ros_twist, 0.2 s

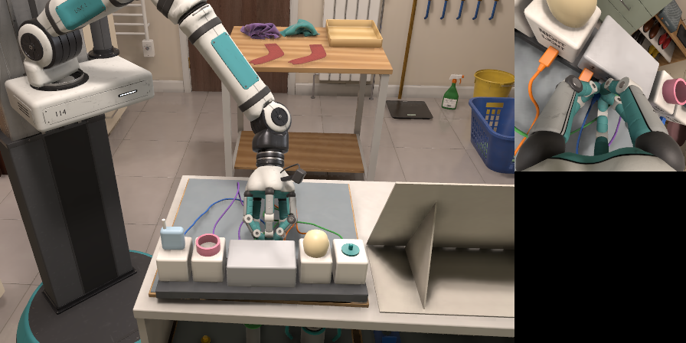R 734 119 914, 49 -47 -73, -82 -53 -21, 10, tips 0 -11 143, 8 -3 142, 4 9 142, -6 17 144, -14 -10 144. Base. Camera 1299 -414 1560, -63 56 -53, 67 75 0

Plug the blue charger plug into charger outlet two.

twist: {linear: {x: 0.008, y: -0.003, z: 0.002}, angular: {x: 0.00, y: 0.00, z: 0.00}}
gripper: {position: 0.000}
thumb: {thumb_x: 0.000, thumb_y: 0.000, thumb_z: 0.000}
index: {index_x: 0.000, index_y: 0.000, index_z: 0.000}
middle: {middle_x: 0.000, middle_y: 0.000, middle_z: 0.000}
ring: {ring_x: 0.000, ring_y: 0.000, ring_z: 0.000}
little: {little_x: 0.000, little_y: 0.000, little_z: 0.000}
cmd_vel: {linear: {x: 0.000, y: 0.000}, angular: {z: 0.00}}
